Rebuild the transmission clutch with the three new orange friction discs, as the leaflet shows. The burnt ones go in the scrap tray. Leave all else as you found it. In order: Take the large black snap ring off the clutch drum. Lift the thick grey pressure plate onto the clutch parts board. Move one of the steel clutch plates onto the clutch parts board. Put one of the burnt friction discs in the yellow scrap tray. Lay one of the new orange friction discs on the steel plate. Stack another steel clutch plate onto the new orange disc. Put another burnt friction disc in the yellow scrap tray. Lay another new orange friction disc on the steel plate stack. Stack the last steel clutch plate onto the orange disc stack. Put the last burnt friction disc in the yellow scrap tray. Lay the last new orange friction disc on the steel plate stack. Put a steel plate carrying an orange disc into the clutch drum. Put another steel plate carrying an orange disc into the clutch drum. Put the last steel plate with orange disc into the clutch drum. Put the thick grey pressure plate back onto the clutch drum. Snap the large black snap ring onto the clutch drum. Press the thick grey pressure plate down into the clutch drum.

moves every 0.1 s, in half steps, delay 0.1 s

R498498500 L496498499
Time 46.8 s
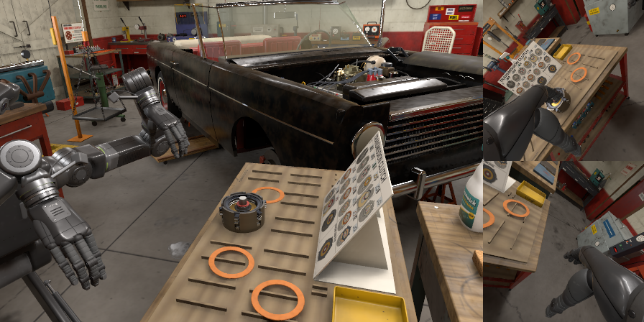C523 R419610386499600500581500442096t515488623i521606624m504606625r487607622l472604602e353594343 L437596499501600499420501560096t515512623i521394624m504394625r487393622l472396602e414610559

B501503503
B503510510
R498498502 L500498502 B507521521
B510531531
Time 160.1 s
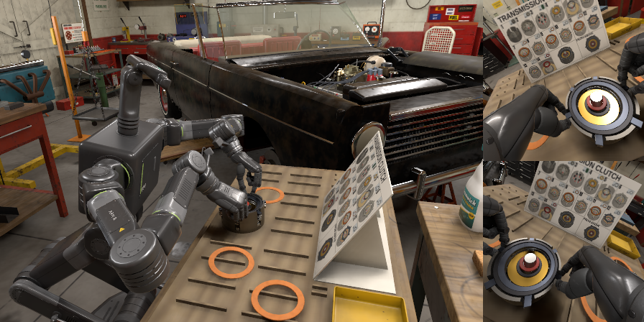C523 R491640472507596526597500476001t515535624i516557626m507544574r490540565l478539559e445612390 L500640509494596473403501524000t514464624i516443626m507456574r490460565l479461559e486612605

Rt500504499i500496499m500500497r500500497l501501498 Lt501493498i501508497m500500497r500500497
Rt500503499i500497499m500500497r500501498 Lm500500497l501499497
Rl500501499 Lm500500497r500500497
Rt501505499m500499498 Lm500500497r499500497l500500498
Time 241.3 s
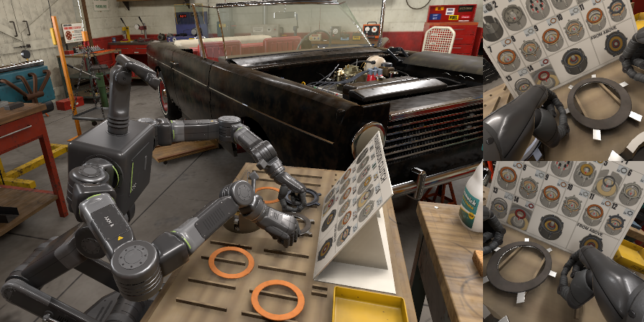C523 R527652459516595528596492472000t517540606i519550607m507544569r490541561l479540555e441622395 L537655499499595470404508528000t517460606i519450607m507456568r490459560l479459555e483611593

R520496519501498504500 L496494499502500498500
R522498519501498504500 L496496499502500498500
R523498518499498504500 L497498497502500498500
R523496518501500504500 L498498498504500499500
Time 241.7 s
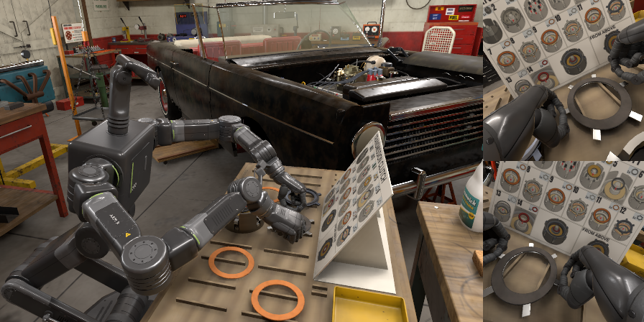C523 R531652462513595529596495473000t517540606i519550607m507544569r490541561l479540555e446622399 L537655499500596472404508528000t517460606i519450607m507456568r490459560l479459555e483611592

R525496518501500504500
R525496518501498504500 L498498500502500498500
R522498519501498504500 L498498500502500498500
R515502514 L498496500
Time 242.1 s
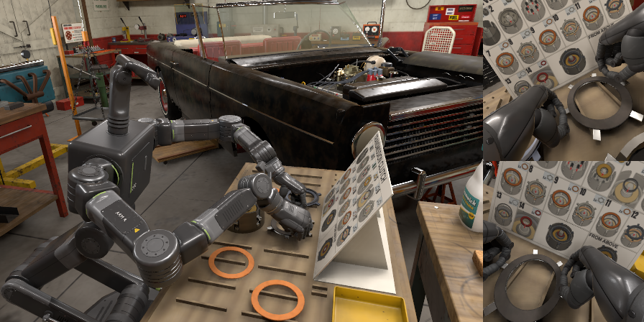C523 R536652466509595529597499474000t517540606i519550607m507544569r490541561l479540555e451621404 L537655498501597474404508528000t517460606i519450607m507456568r490459560l479459555e483610591

R508506508 L498496500502500500500
R503504505500500500500
R501502504
R500500502
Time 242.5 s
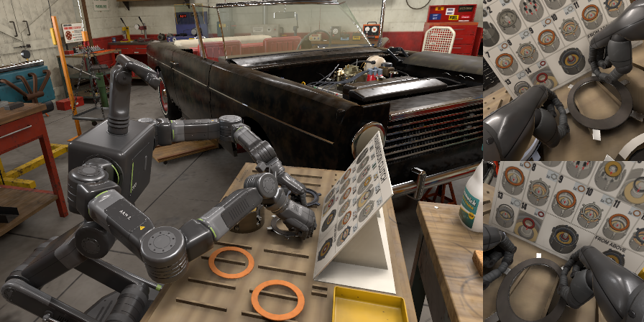C523 R539653468508595530597500474000t517540606i519550607m507544569r490541561l479540555e453621406 L537655498501597475404508528000t517460606i519450607m507456568r490459560l479459555e484610590

hold
hold
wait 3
R498500502
R500502502
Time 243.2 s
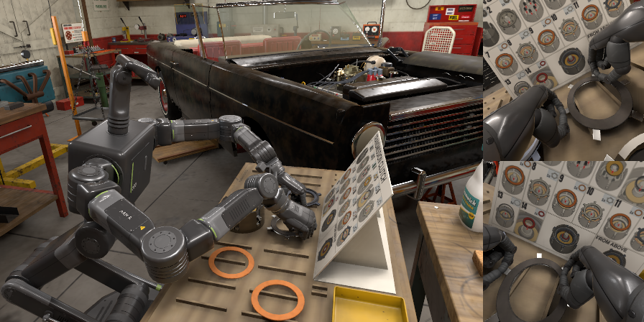C523 R539653468508595530597500474000t517540606i519550607m507544569r490541561l479540555e453622406 L537655498501597475404508529000t517460606i519450607m507456568r490459560l479459555e484610590

R500504502
R500504502
R498506502
R498508502
R498510502
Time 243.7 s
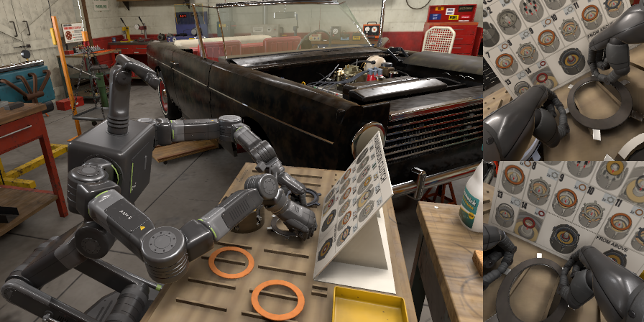C523 R539654468508595530597500474000t517540606i519550607m507544569r490541561l479540555e453622406 L537655498501597475404508528000t517460606i519450607m507456568r490459560l479459555e484610590

R498512502
R498514502
R498518500
R498498502
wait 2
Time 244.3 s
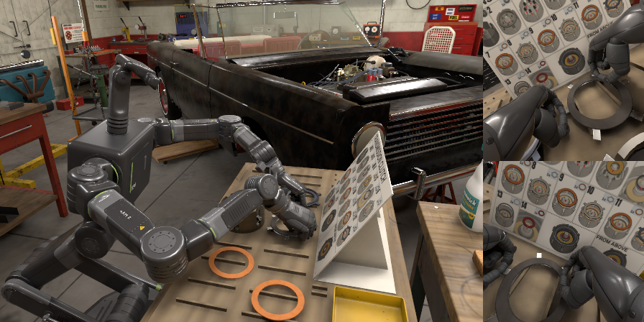C523 R539653468508595530597500474000t517540606i519550607m507544569r490541561l479540555e453622406 L537655498501597475404508529000t517460606i519450607m507456568r490459560l479459555e484610590

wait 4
R498500502
R498502502 L498498502
hold
R498504500
L499498504
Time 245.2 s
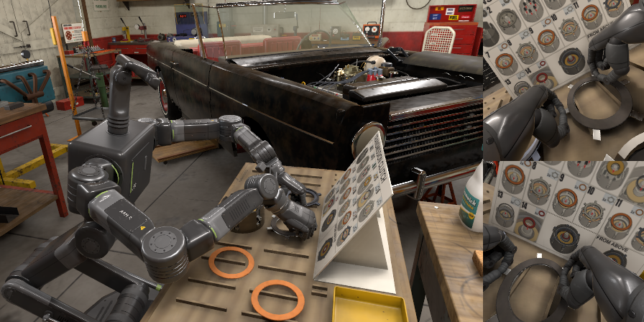C523 R539654468508595530597500474000t518540606i519550607m507544569r490541561l479540555e453622406 L537655498501597475405508529000t517460606i519450607m507456568r490459560l479459555e484610590

L499498504502500500500
L501498506
L501498506502500498500
L502498509
hold
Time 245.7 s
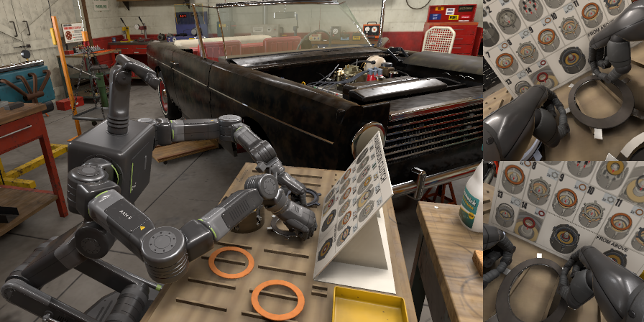C523 R539654468508595530597500474000t518540606i519550607m507544569r490541561l479540555e453622406 L537655499501597477405508529000t517460606i519450607m507456568r490459560l479459555e484610590

L499498504502500498500
L499498504
L499498504
L501496506502500500500
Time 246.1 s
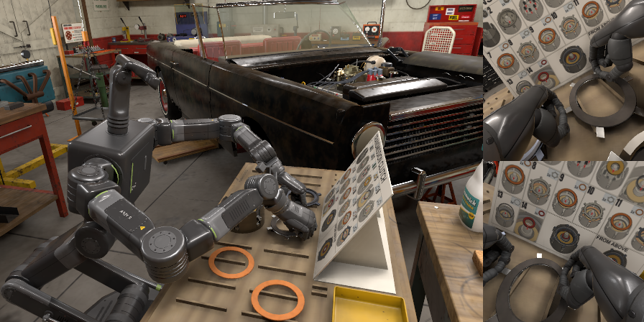C523 R539654468508595530597500474000t518540606i519550607m507544569r490541561l479540555e453622406 L537655500502598478405508529000t517460606i519450607m507456568r490459560l479459555e483610590

hold
L501496504
L499498504502500498500
hold
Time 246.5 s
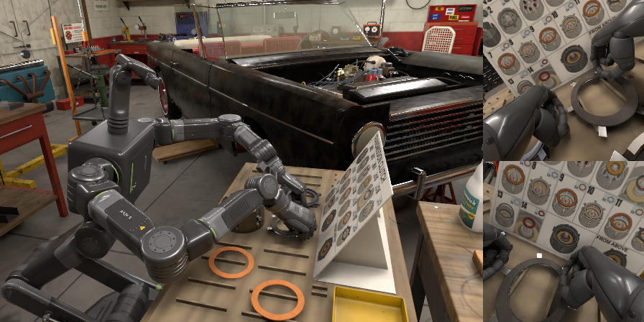C523 R539654468508595530597500474000t518540606i519550607m507544569r490541561l479540555e453622406 L538655500502598479405508529000t517460606i519450607m507456568r490459560l479459555e483609591

hold
hold
R498500500 L498492500
R498494500 L498486500
R498484500 L498476500
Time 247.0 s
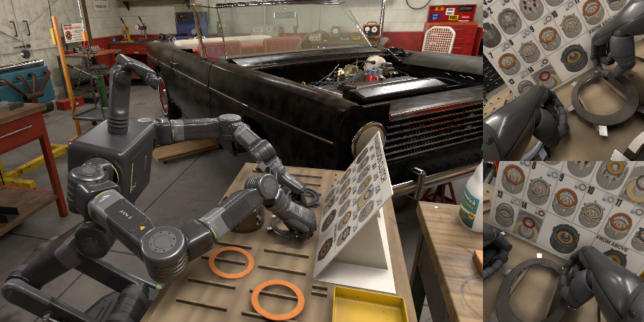C523 R539654468508595530597500474000t518540606i519550607m507544569r490541561l479540555e453622406 L538655501502598480405508529000t517460606i519450607m507456568r490459560l479459555e483609591

R498472502 L498470502
R497466503498500500500 L491464504498500502500
R497466505 L484466509
R496466507494498501500 L468470513497500503500
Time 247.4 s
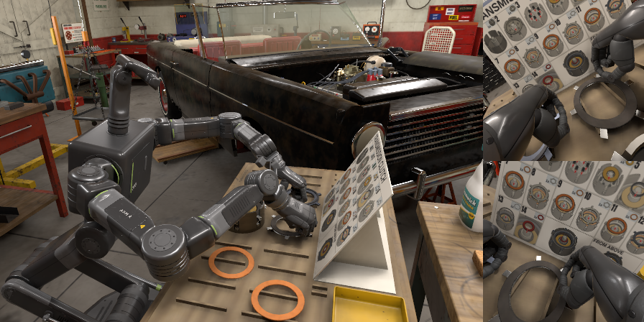C523 R539650468508595529597500474000t518540606i519550607m507544569r490541561l479540555e454620406 L537649501502598479405508529000t517460606i519450607m507456568r490459560l479459555e483607591

R493468511491496502500 L453478518495500505500e491488531
R489468514489494504500 L441484523494500507500
R486472515487494503500 L434488528494500509500
R486472515487494503500 L432488528492500508500
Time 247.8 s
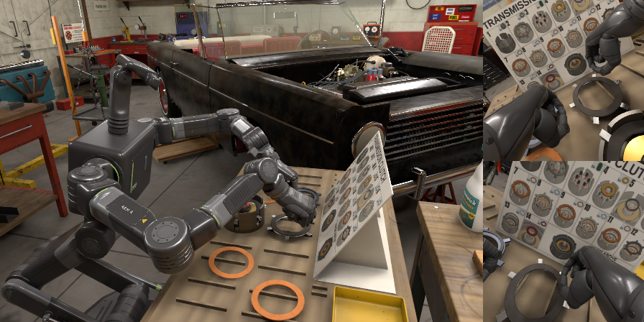C523 R538644469506597524597500477000t518540606i519550607m507544569r490541561l479540555e456616408 L529645504499597476404506529000t517460606i519450607m507456568r490459560l479459555e481604598

R486474515485494503500 L430488527492500508500
R489474520485494503500 L431490523494500509500
R490478526483494504500 L433494522496500507500e482496533
R490480533481492504500 L436500518
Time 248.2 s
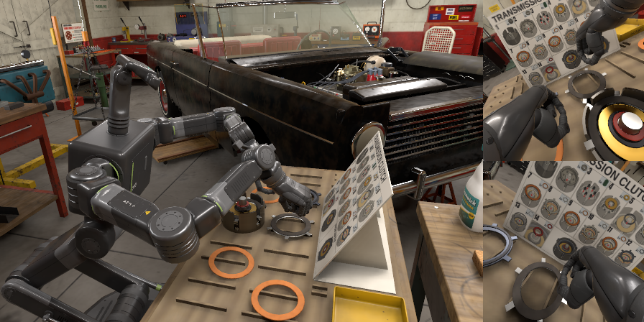C523 R535639472503599515598500481000t518540606i519550607m507544569r490541561l479540555e459611411 L515643509494596471404502528000t517460606i519450607m507456568r490459560l479459555e478605607

R490482537481492504500 L445504516
R491490531485494503500 L459506509
R495492521489496502500 L472502504
R498496510494498501500
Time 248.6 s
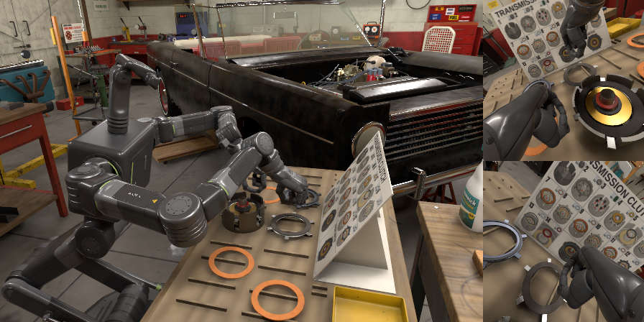C523 R534636479500600502599500486000t518540606i519550607m507544569r490541561l479540555e463606418 L504643512492595470404501528000t517460606i519450607m507456568r490459560l479459555e475605612

hold
L498498500
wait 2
Rt500501501i500502502
Rt500489510i498516507m499499510r500500505l500499501
